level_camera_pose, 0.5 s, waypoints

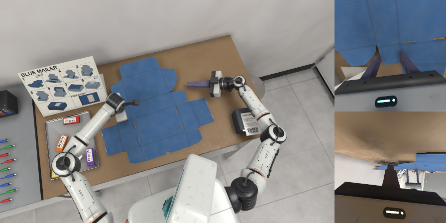R 128 1141 602, -91 39 17, -18 0 -98, 0. L -222 1160 442, -6 98 17, 32 18 -93, 70. Base. Camera 1181, 1 93 37, 100 -1 0
R532785401409539517482500402000 L445790360494598517532518407070 B500500500

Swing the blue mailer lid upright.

R532786401409539517482500402000 L445793359492597524531525408060
